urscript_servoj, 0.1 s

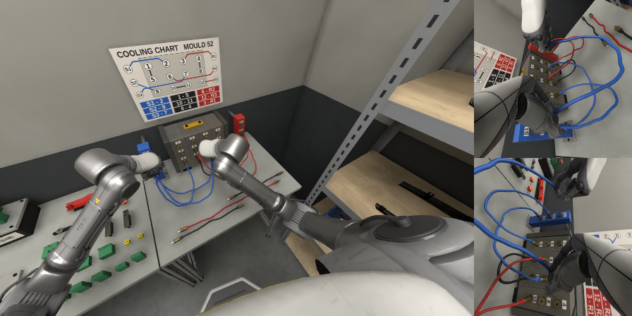R joints 25 15 -33 119 7 -76 -30, 642 -80 217, 63 -24 -74, 41 91 5, 0, tips 18 39 123, 19 61 124, 7 48 68, -11 46 60. L joints 27 32 -29 127 31 -85 -11, 602 165 212, 34 22 -91, -53 85 1, 0, tips 18 -40 123, 19 -61 124, 7 -49 68, -11 -47 60. Torso joints 875. Base. Camera 132 -25 714, 65 -22 -73, -32 -95 0
servoj([0.4309, 0.2603, -0.5686, 2.0827, 0.1299, -1.3262, -0.5217]) # right
rq_move(255) # right
set_thumb([0.018, 0.039, 0.123]) # right
set_index([0.019, 0.061, 0.124]) # right
set_middle([0.007, 0.048, 0.068]) # right
set_ring([-0.011, 0.046, 0.060]) # right
servoj([0.4683, 0.5631, -0.5030, 2.2096, 0.5412, -1.4893, -0.2006]) # left
rq_move(255) # left
set_thumb([0.018, -0.040, 0.123]) # left
set_index([0.019, -0.061, 0.124]) # left
set_middle([0.007, -0.049, 0.068]) # left
set_ring([-0.011, -0.047, 0.060]) # left
set_torso([0.875])
set_base([0.000, 0.000, 0.0000])

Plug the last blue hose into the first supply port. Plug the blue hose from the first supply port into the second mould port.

servoj([0.4724, 0.2789, -0.5824, 2.0266, 0.2454, -1.2264, -0.5961]) # right
set_thumb([0.019, 0.051, 0.118]) # right
set_index([0.021, 0.049, 0.118]) # right
set_ring([-0.011, 0.045, 0.061]) # right
servoj([0.4901, 0.6100, -0.4650, 2.1414, 0.6871, -1.4055, -0.3276]) # left
set_thumb([0.019, -0.052, 0.119]) # left
set_index([0.021, -0.050, 0.118]) # left
